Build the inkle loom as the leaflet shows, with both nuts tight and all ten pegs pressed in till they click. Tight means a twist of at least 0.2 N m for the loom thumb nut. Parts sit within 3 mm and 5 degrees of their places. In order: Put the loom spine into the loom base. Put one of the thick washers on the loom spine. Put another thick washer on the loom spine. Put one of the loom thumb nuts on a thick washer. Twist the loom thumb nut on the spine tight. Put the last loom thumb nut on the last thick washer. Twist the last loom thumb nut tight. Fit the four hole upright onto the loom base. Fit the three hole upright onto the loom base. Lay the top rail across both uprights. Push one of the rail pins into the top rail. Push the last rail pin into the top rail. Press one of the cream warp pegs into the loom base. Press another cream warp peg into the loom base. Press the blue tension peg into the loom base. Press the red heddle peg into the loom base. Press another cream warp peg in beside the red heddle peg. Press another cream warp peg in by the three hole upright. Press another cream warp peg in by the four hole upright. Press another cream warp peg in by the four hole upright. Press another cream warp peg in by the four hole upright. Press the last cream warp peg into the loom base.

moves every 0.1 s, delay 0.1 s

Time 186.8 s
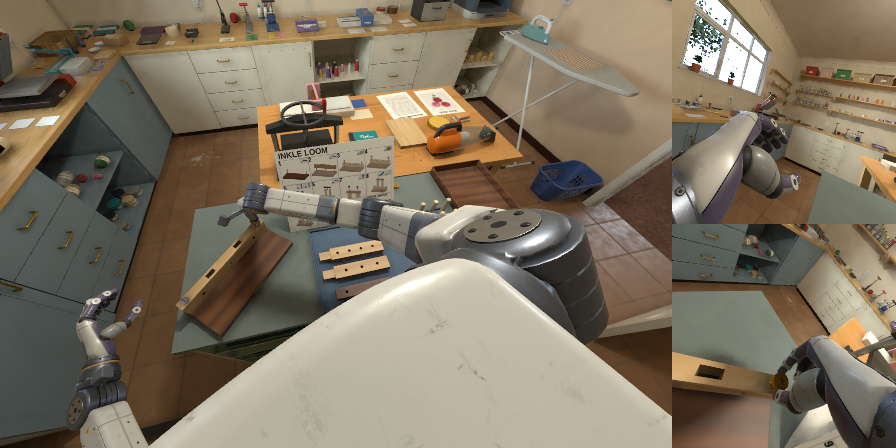C555 R429663366499600500432499574010t513529625i517563625m506545573r490541566l478540559e528609330 L364651293511531594579555473046t515484624i520423625m504423625r487422621l472420609e441633195

Rt503498500i498504501
Rt502495499i498507500
Rt500495499i500506500
Rt493497500i507503500
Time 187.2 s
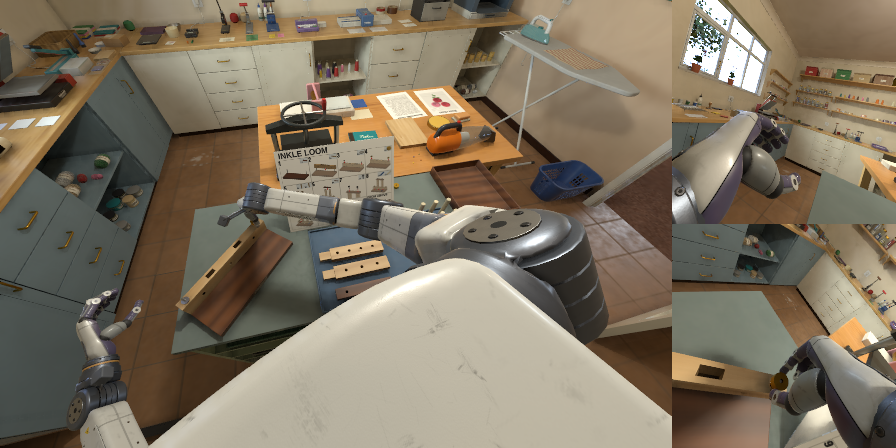C555 R429663366499600500432499574014t516527625i515566626m506545573r490541566l478540559e527609330 L364651293511531594579555473046t515484624i520423625m504423625r487422621l472420609e440633195

Rt486502500i513498500
Rt483507500i516493500
Rt488509500i511492500
Rt497510500i503491499
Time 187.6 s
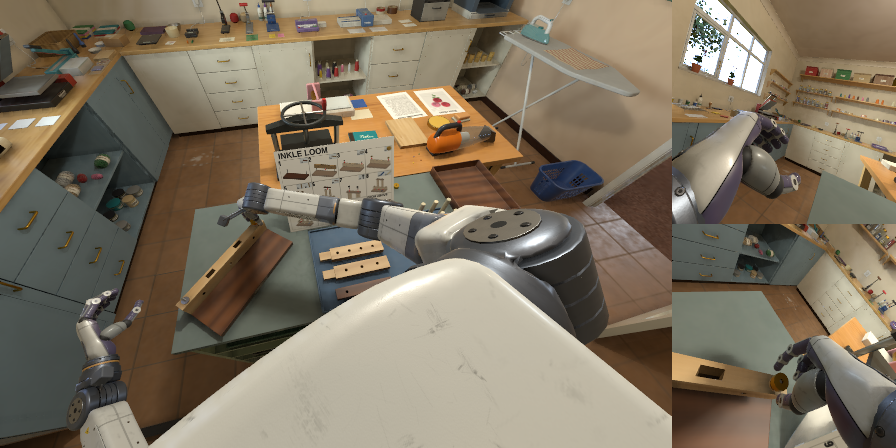C555 R429663366499600500432499574013t501527625i530566626m506545573r490541566l478540559e527609330 L364651293511531594579555473046t515484624i520423625m504423625r487422621l472420609e441633195

Rt506512500i496489498
Rt510512499i493488497
Rt510507500i495493498
Ri495494498
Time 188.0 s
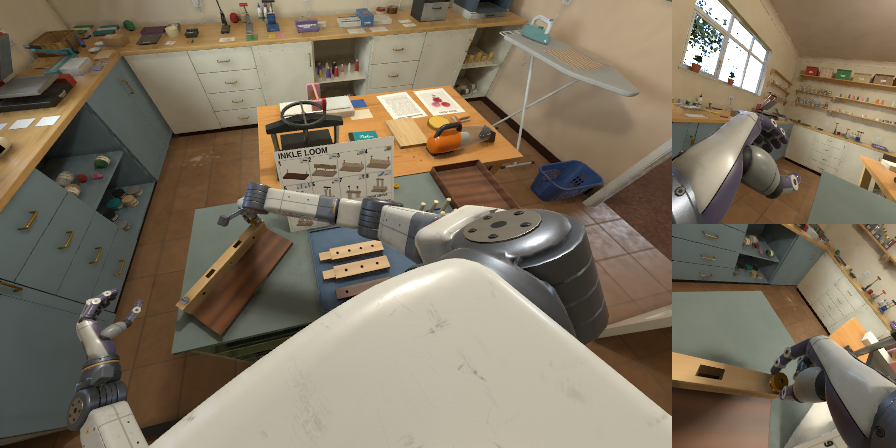C555 R429663366499600500433499574001t502535625i529558625m506545573r490541566l478540559e527609330 L364651293511531594579555473046t515484624i520423625m504423625r487422621l472420609e441633196

Rt510505499i494494497
Rt511506498i494494497
Rt512506498i493494497
Rt512508497i493493497
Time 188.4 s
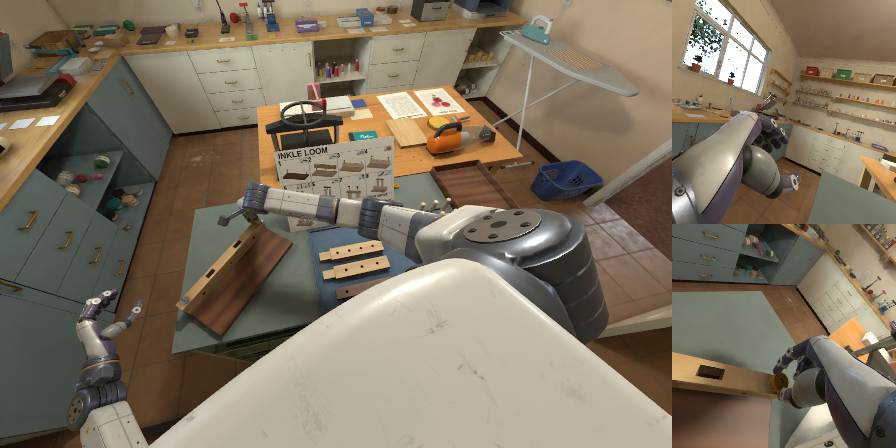C555 R429663366499600500432499574006t505532625i525561625m506545573r490541566l478540559e528609330 L364651293511531594579555473046t515484624i520423625m504423625r487422621l472420609e441633195

Rt512509497i493492497
Rt511511497i494491497
Rt510512497
Rt505499500i498503500
